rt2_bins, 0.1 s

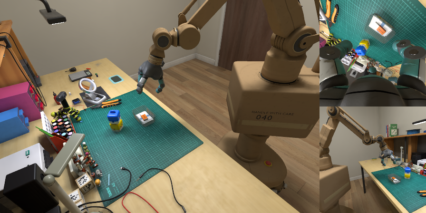R 232 -613 935, 12 -37 -92, 72 67 -18, 94, tips 0 -58 120, 49 29 120, -49 28 120. Camera 881 -394 1327, -77 -20 -60, -19 98 -7

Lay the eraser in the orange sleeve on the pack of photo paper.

0 126 132 131 118 124 128 33 128 125 128 131 129 128 126 129 128
